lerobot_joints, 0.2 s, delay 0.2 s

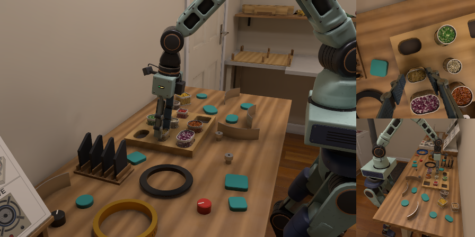R joints -30 35 -9 102 4 37 19, 522 195 68, 12 0 -99, 2 -100 0, 56. Torso joints 405. Base. Camera 149 1008 496, 33 -85 -41, -93 -37 0
{"j1.pos": -29.8, "j2.pos": 34.8, "j3.pos": -8.8, "j4.pos": 102.3, "j5.pos": 3.8, "j6.pos": 36.7, "j7.pos": 19.0, "grip.pos": 41, "t1.pos": 405.4, "forward.pos": 0.0, "left.pos": 0.0, "turn_left.pos": 0.0}

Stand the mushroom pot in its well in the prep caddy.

{"j1.pos": -29.8, "j2.pos": 33.8, "j3.pos": -8.8, "j4.pos": 102.2, "j5.pos": 3.7, "j6.pos": 37.7, "j7.pos": 19.1, "grip.pos": 41, "t1.pos": 405.5, "forward.pos": -0.1, "left.pos": 0.0, "turn_left.pos": 0.0}
